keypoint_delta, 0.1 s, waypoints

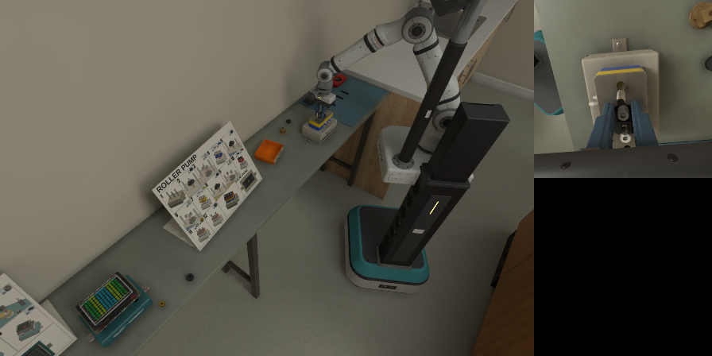R 249 948 1227, 0 100 1, -77 0 64, 19. Base. Camera 1947, 0 75 66, 100 0 0

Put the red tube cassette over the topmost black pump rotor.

R500485500 B500500499
